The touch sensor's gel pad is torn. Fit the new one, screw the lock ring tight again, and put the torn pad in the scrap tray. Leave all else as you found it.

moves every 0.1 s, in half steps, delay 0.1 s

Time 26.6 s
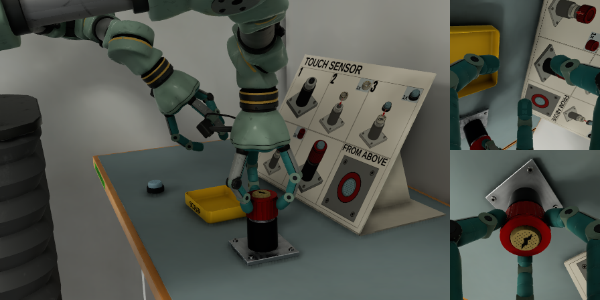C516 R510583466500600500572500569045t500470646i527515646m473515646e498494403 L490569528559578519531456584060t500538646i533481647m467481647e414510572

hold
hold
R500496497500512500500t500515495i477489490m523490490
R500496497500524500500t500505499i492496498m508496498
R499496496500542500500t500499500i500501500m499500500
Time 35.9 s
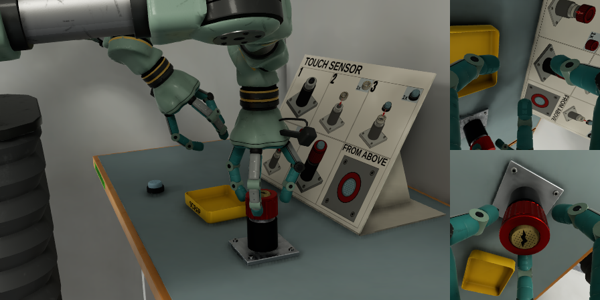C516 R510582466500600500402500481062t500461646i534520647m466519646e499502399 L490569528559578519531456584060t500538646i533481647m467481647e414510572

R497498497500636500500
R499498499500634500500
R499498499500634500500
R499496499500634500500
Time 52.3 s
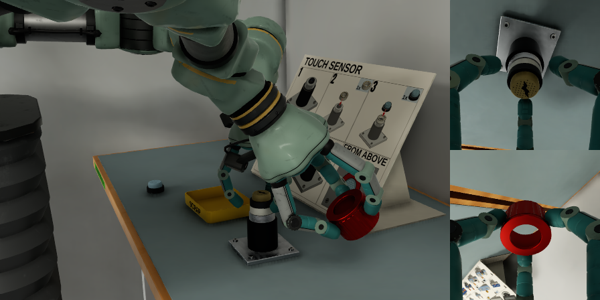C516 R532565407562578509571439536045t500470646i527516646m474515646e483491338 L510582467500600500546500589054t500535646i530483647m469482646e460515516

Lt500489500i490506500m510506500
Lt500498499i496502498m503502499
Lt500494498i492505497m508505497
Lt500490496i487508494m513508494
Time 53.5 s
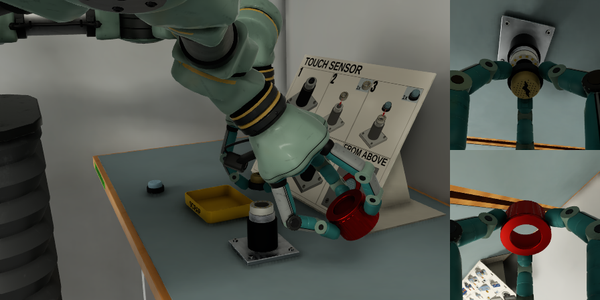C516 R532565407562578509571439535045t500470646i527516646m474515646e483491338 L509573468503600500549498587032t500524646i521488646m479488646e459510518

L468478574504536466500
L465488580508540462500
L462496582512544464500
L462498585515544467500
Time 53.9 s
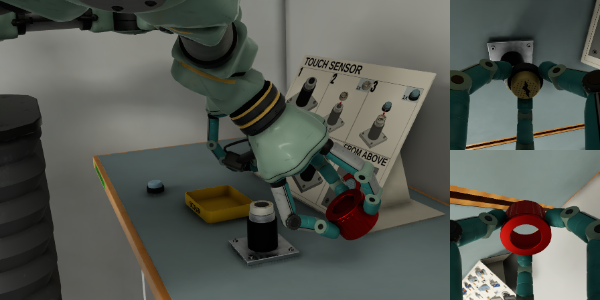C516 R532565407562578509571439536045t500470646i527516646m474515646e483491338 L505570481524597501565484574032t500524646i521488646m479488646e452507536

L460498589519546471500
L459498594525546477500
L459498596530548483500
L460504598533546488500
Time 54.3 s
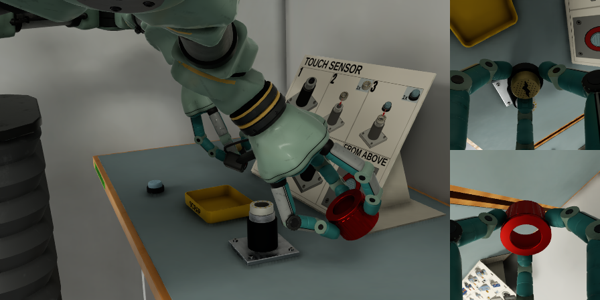C516 R532565407562578509571439535045t500470646i527516646m474515646e483491338 L499570497541591503578463550032t500524646i521488646m479488646e440505552

L462520591533542494500
L468538577528534498500
L480558549518522499500
L491564525e493534507
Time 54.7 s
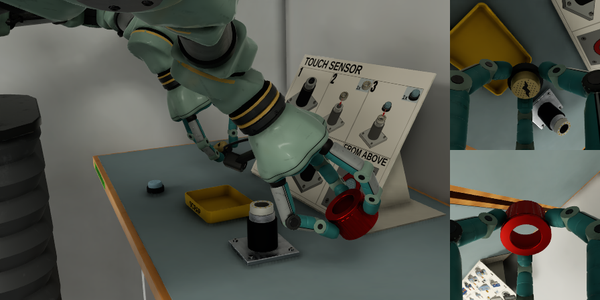C516 R532565407562578509571439536045t500470646i527516646m474515646e483491338 L493574512547588509586453521032t500524646i521488646m479488646e429504563

L494558508503504500500
L496542501
L496522498
L497508500
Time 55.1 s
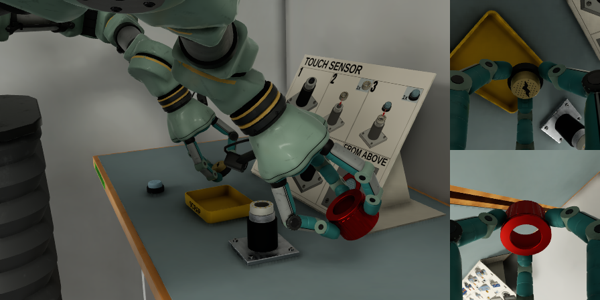C516 R532565407562578509571439536045t500470646i527516646m474515646e483491338 L493584514547588510586452517032t500524646i521488646m479488646e427509564

hold
hold
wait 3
L499498499
hold
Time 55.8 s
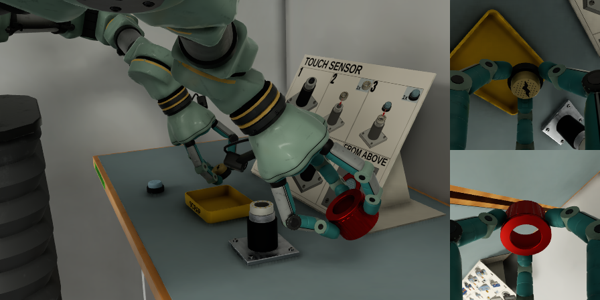C516 R532565407562578509571439536045t500470646i527516646m474515646e483491338 L493585514547588510586452517032t500524646i521488646m479488646e428510564

hold
hold
L499506499
L497518497i488508495m513508494
L497534497
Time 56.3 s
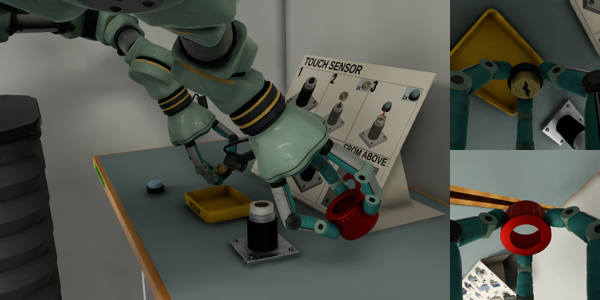C516 R532565407562578509571439536045t500470646i527516646m474515646e483491338 L493585514547588510586452517032t500524646i521488646m479488646e428511563

L496542498500500497500
L497546500
L497542500
L497536500
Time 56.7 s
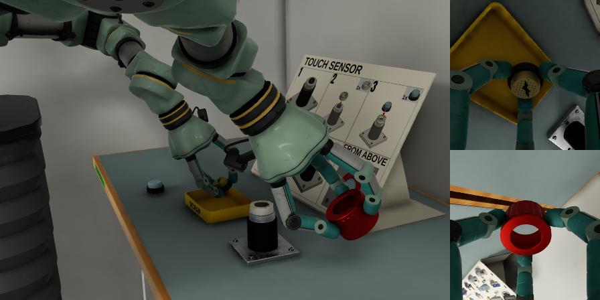C516 R532565407562578509571439536045t500470646i527516646m474515646e483491338 L493593514547588510586452517032t500525646i521489646m479488646e428516563

L497528500
L497516500
hold
hold
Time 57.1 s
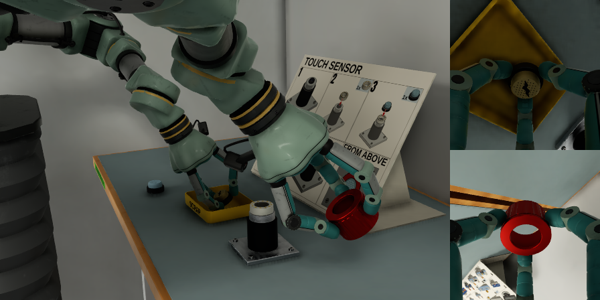C516 R532565407562578509571439536045t500470646i527516646m474515646e483491338 L493598514548587510586451517032t500525646i521489646m479488646e428520562

hold
Ri471484484 Lt500492497i490505496m509506496
Lt500497499i497502499m503502499
Lt500501500i501500500m499500500
Lt500502500i502499500m498499500
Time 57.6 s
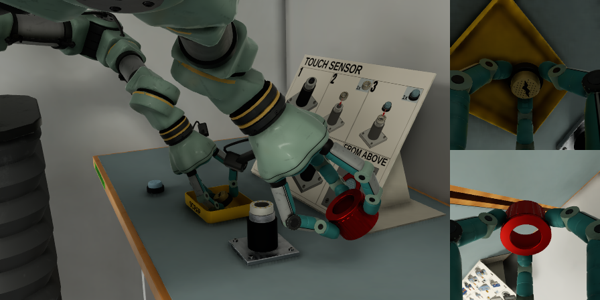C516 R532565407562578509571439536045t500470646i527516646m474515646e483491338 L493599514548587510586451517033t500525646i521488646m478488646e428521562

Lt500503500i503499500m497498500
Lt500503500i502499500
Lt500502500
hold
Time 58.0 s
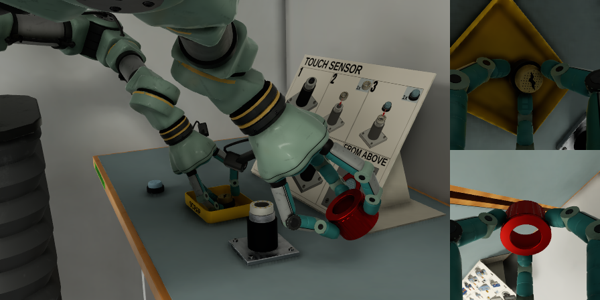C516 R532565407562578509571439536045t500470646i527516646m474515646e483491338 L493599514548587510586451517039t500528646i524487646m476486646e428521562

L497496500
L497484500
L497466500e503472503
L499442499i502498500
L499426499t500501500m499499500
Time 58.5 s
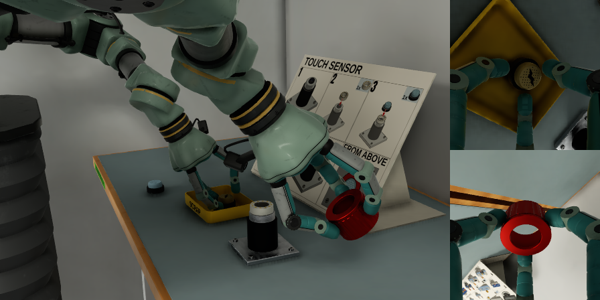C516 R532565407562578509571439536045t500470646i527516646m474515646e483491338 L493596514548587510586451517041t500529646i524487646m475486646e428519562

L497416500
L496412501499498501500
L486412511494492505500
L472418523490484510500
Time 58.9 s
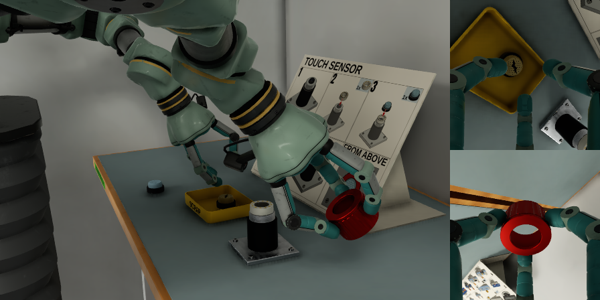C516 R532565407562578509571439536045t500470646i527516646m474515646e482491337 L493583513548587510586451517044t500530646i526485647m474485646e428509564

L452442540483472516500
L436468555478460521500e442482535
L426488561475454523500e435490536
L426496564477450525500e437500535
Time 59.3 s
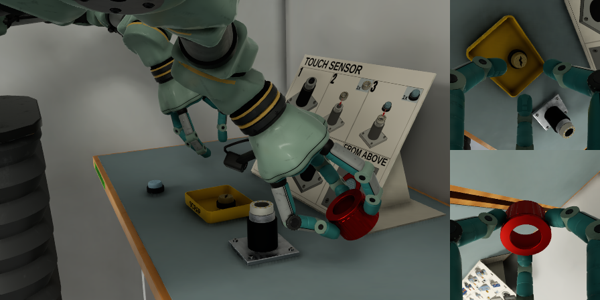C516 R532565407562578509571439535045t500470646i527516646m474515646e482491337 L486572519539592508585461534044t500530646i526485647m474485646e420503569

L424500563478450526500e440502529
L426500561481450526500
L426502561484450526500
L426502561486450526500
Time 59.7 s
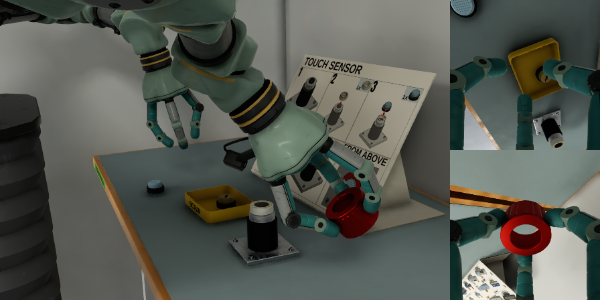C516 R532565407562578509571439536045t500470646i527516646m474515646e483491338 L472572531522597504575480564044t500530646i526485647m474485646e408502575

L429514561489450527500
L432532556492454527500
L449556539494466520500
L471570522497482511500
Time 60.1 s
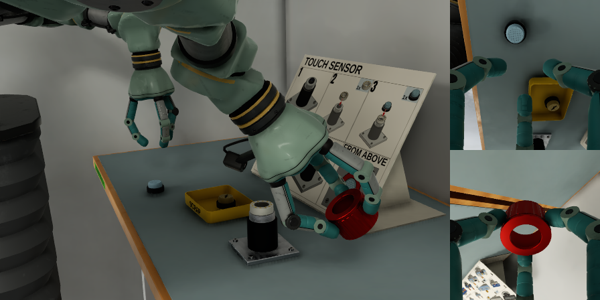C516 R532565407562578509571439536045t500470646i527516646m474515646e483491338 L459575542505600501553497585044t500530646i526485647m474485646e398504579

L488566508500492506500
L496548501501498501500
L499524499
hold
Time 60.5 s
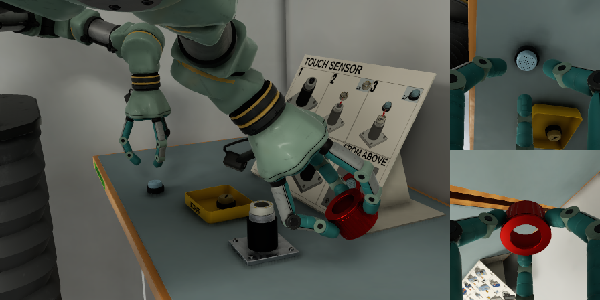C516 R532565407562578509571439536045t500470646i527516646m474515646e483491338 L456586545499600500546501589044t500530646i526485647m474485646e397510579

hold
hold
L502512496t500507500i506496500m494497500
L504526496
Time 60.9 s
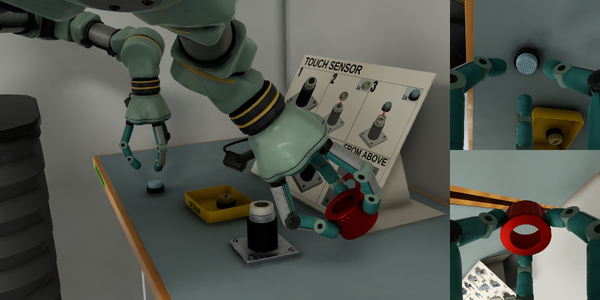C516 R532565407562578509571439536045t500470646i527516646m474515646e483491338 L456588545500600500546500589044t500530646i526485647m474485646e397510579

L504546496i505497500
L503556497
L500554497
L499542499
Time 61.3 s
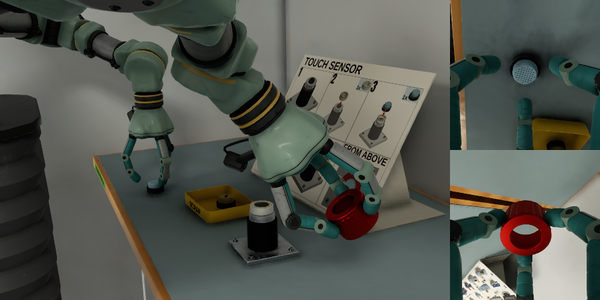C516 R532565407562578509571439536045t500470646i527516646m474515646e483491338 L457596544499600500546500589057t500537646i532482647m469482646e399514578

L497524500
hold
hold
L499496499
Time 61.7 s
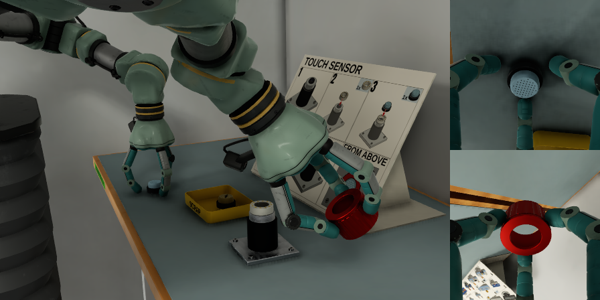C516 R532565407562578509571439536045t500470646i527516646m474515646e483491338 L457601544500600500546500589057t500537646i532482647m468482646e400517578

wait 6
Lt500493501i493504500m506504501
Lt500489500i490506500m510506500
Lt500489500i490506500m510506500
Lt500498499i498501499m502501499
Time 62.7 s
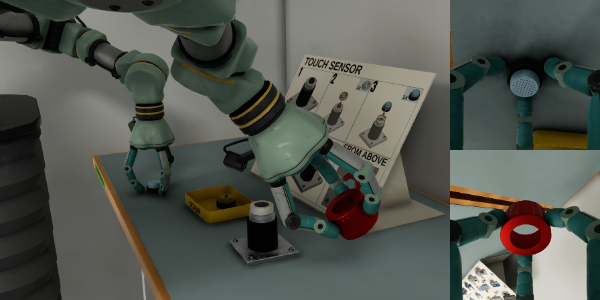C516 R532565407562578509571439536045t500470646i527516646m474515646e483491338 L457601544500600500546500589042t500529647i526485647m474485647e400517578

Lt500495498i493504497m507504497
Lt500498500i498501500m502501500
Lt500495499i493504498m506504498
Lt500491497i488507495m511506495
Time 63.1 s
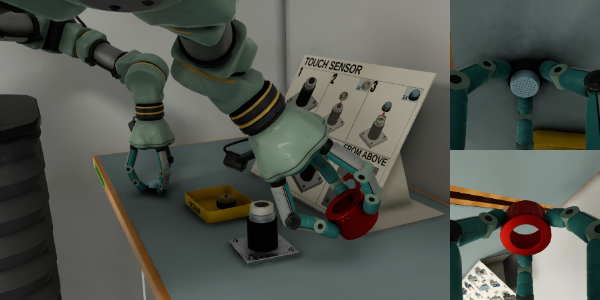C516 R532565407562578509571439536045t500470646i527516646m474515646e483491338 L457601544500600500546500589035t500526646i522487646m478487646e400517578

L499498499t500488495i484509492m516509492
Li485509493m515508493
L499488499
L499474499m514508494
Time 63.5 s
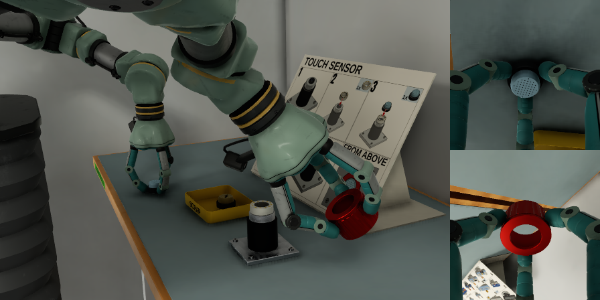C516 R532565407562578509571439536045t500470646i527516646m474515646e483491338 L457601544500600500546500589032t500525646i521488645m479488645e400517578

L499450499e500470503
L497426497
L497406497
L497396497
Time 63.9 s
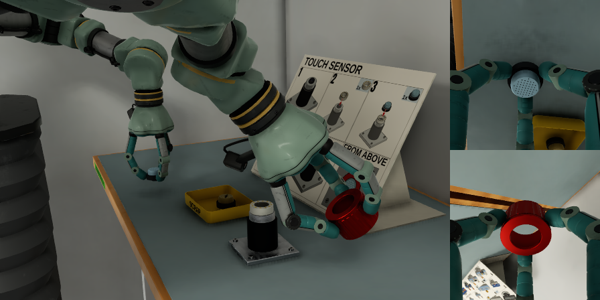C516 R532565407562578509571439536045t500470646i527516646m474515646e483491338 L457592544500600500546500589032t500525646i521488645m479488645e399513578

L509398486502500493500
L529410467503500480500
L553434442505500465500
L572462422507500452500
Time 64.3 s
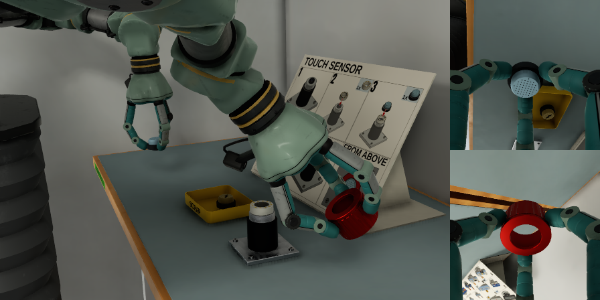C516 R532565407562578509571439536045t500470646i527516646m474515646e483491338 L460575541507600501546496589032t500525646i521488645m479488645e398505579

L582484409507500446500
L586496405506502445500e572524474
L587496402506502448500
Rt500519493i470484483m528487486 L584496399504500455500
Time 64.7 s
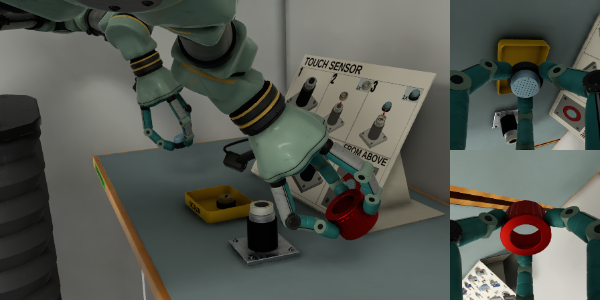C516 R532565407562578509571439536045t500470646i527516646m474515646e483491338 L476572525538592506542477588032t500525646i521488645m479488645e406507576

L581496396504500466500
L578496394502500479500
L576496391502500496500e617504415
L569496386498500513500e616490402
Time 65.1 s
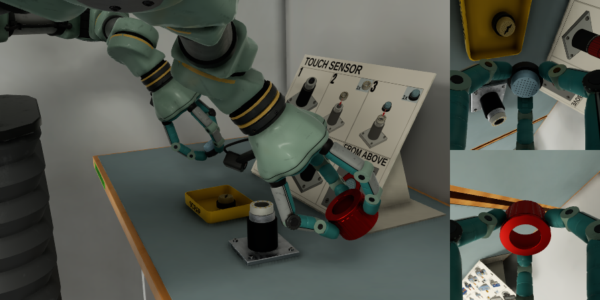C516 R532565407562578509571439536045t500470646i526516646m474515646e483491338 L491571506555583507537468587032t500525646i521488645m479488645e425511566

L563494386495500530500
L556494387493500545500
L552494388493500554500
L547494390492500559500
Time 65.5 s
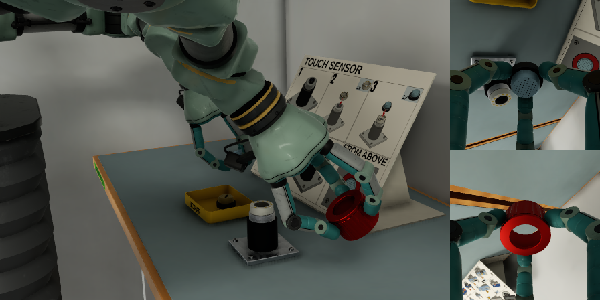C516 R532565407562578509571439536045t500470646i526516646m474515646e483491338 L503571486537593506542478588032t500525646i521488645m479488645e444509547

L540502399491500555500
L532516415491500546500
Ri472484484 L520528443492500532500
L509536472497500517500
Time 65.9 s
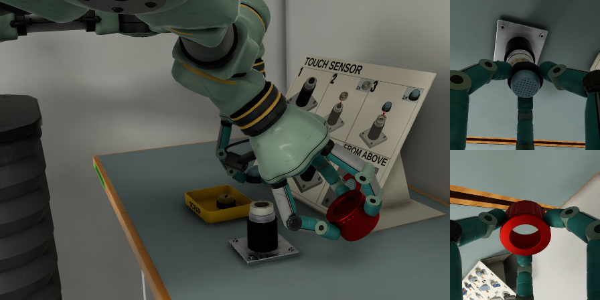C516 R532565406562578509571439535045t500470646i526516646m474515646e483491338 L509573468505600501546496589032t500525646i521488645m479488645e458507522

L502530493
hold
hold
L497498503
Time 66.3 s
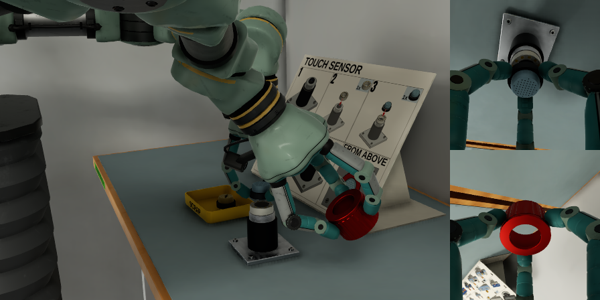C516 R532565407562578509571439536045t500470646i527516646m474515646e483491338 L510578466500600500546500589032t500525646i521488645m479488645e460511516

hold
hold
hold
hold
L496498504
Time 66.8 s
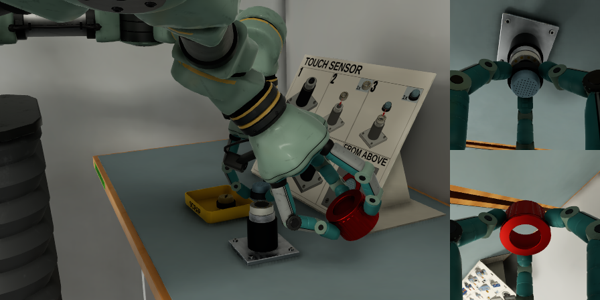C516 R532565406562578509571439535045t500470646i527516646m474515646e483491338 L510578466500600501546499589032t500525646i521488645m479488645e460511516

hold
hold
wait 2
L496500501
L496506501497500500500
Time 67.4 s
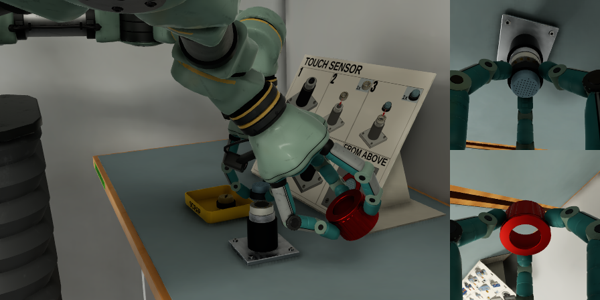C516 R532565407562578509571439536045t500470646i527516646m474515646e483491338 L510578466500600501546499589032t500525646i521488645m479488645e460511516

L496510501
L497510503
L499508501500500500500
L497510500
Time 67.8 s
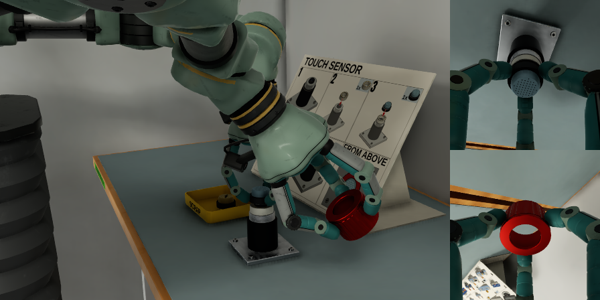C516 R532565407562578509571439536045t500470646i527516646m474515646e483491338 L510580466500600499546500589032t500525646i521488645m479488645e460513517

L497510500
L496510501
hold
L496498501
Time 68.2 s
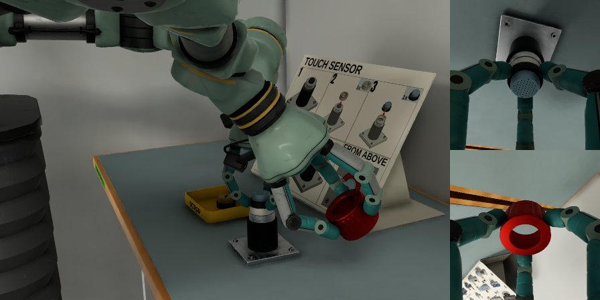C516 R532565407562578509571439535045t500470646i527516646m474515646e483491338 L510582466500600500546500589032t500525645i521488645m479488645e460514516

hold
hold
hold
hold
hold
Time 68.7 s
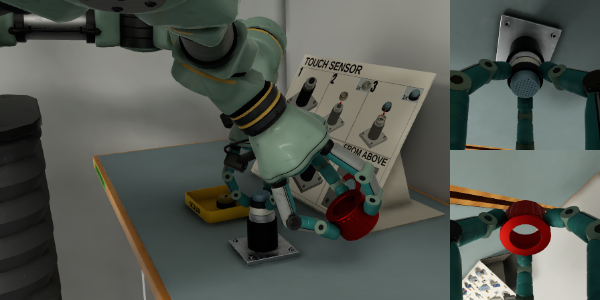C516 R532565407562578509571439536045t500470646i527516646m474515646e483491338 L510582466500600500546500589032t500525645i521488645m479488645e460514516

Li486508494m513508494
Lt500495498i493504497m506504497
Lt500501500i500500501m500500501
Lt500502500i501499500m499499500
Lt500503500i502499500m498498500
Lt500503500i503498500m497498500
Lt500507500i507496500m493496500
Lt500506501
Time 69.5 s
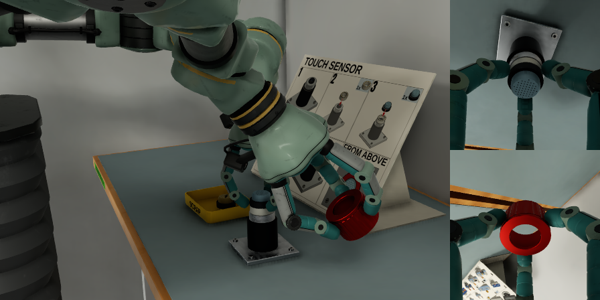C516 R532565407562578509571439535045t500470646i527516646m474515646e483491338 L510582466500600500546500589040t500529646i524486646m476486646e460514516

Li505497501m495497501
Lt500502501
hold
L496488501i501499500
L496474501
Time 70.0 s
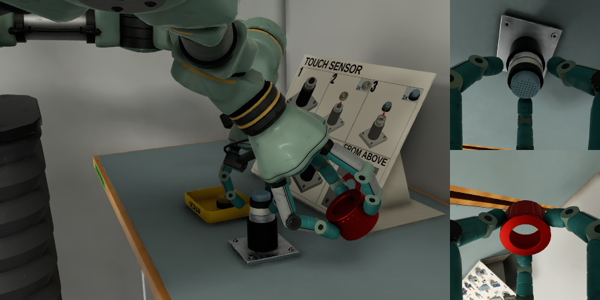C516 R532565407562578509571439536045t500470646i527516646m474515646e483491338 L510582466500600500546500589053t500534647i530483647m470483647e460514516

R493496510499498501500 L497452503
R489494524496496507500 L497432503
R480492546493494512500 L489426521502500493500
R474490569489490521500 L477434549505500485500
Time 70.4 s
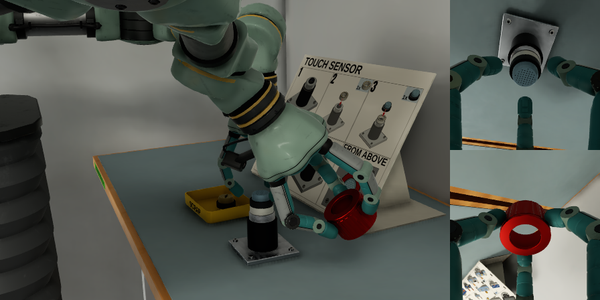C516 R531565408561579509571440537045t500470646i527516646m474515646e483490339 L510575466500600500546500589053t500535647i530482647m470483647e460509517

R466492592486486526500 L465454580508500476500
R461490611483482532500 L456472602511500471500
R457490620483480535500 L451488614511500468500
R454488620485478539500 L448494617511500465500
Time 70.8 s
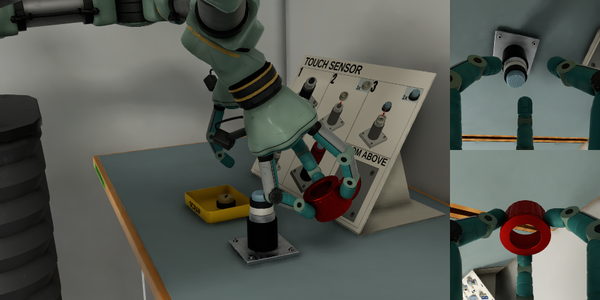C516 R526564422548588507576455546045t500470646i527516646m474515646e490484354 L506566478513599504545491589053t500535647i530482647m470483647e454502531

R454490620487478539500 L450496616511500465500
R455490619489478538500 L450494613511500465500
R455490619489478538500 L450494613511500465500
R455490619492478538500 L451496614512500466500
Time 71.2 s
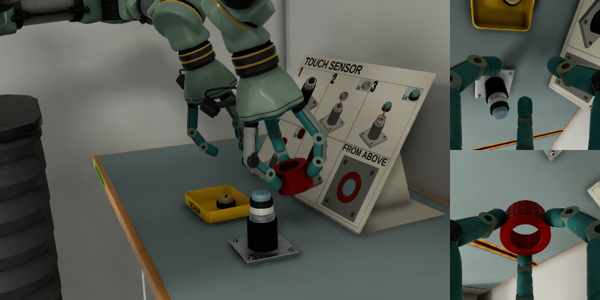C516 R518563444525597504577478560045t500470646i527516646m474515646e495481376 L498566499534593510542475587053t500535647i530482647m470483647e440502552

R461504605493480534500 L454498606511500468500
R469524581495484527500 L459498594509500472500
R480542549497490517500 L467498573508500476500
R489548521 L477496552506498483500
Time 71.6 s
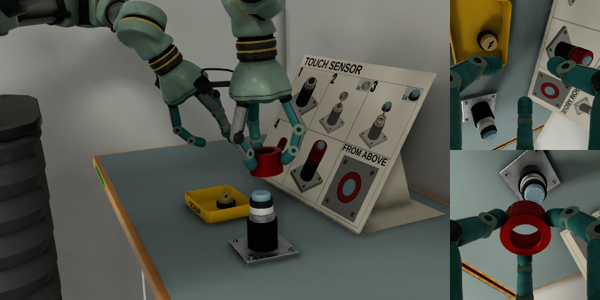C516 R511564463504600500572497570045t500470646i527516646m474515646e496484397 L491565519553584515535462585053t500535647i530482647m470483647e422504568

R497546503 L488496528505498490500
R500542494 L494496511
R500530494 L497498500
hold
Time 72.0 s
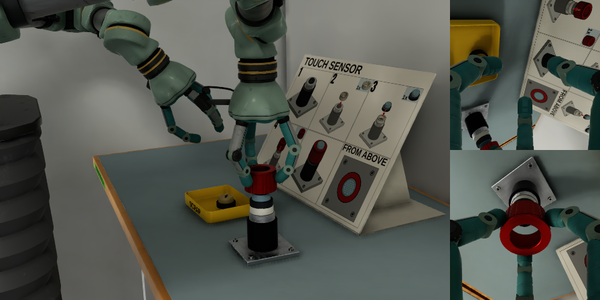C516 R510573466500600500570500571045t500470646i527516646m474515646e497490401 L488565527559579518532457585053t500535647i530482647m470483647e414506572

hold
hold
hold
hold
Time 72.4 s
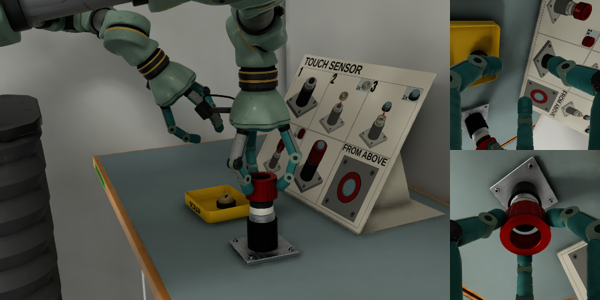C516 R510575466500600500570500571045t500470646i527516646m474515646e498491401 L488565527559579518532457585053t500535647i530482647m470483647e413506572

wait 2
R499498493 L500496494
L502496493
R499498493
hold
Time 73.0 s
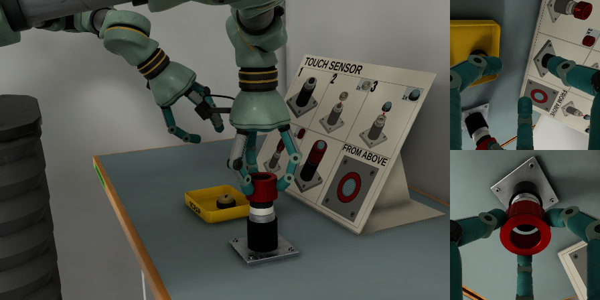C516 R510575466500600500570500571045t500470646i527516646m474515646e498491401 L488565526559579518532457585053t500535647i530482647m470483647e414506572

hold
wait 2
R499502499
R499506499
R497510500
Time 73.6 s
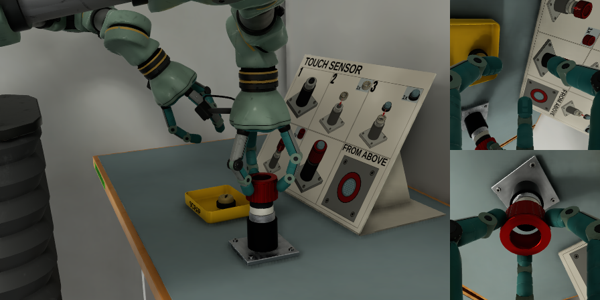C516 R510575466500600500570500571045t500470646i527516646m474515646e498491400 L488565526559579518532457585053t500535647i530482647m470483647e414506572

R497510497 L497498497
R497510497
R497510497
R499508499
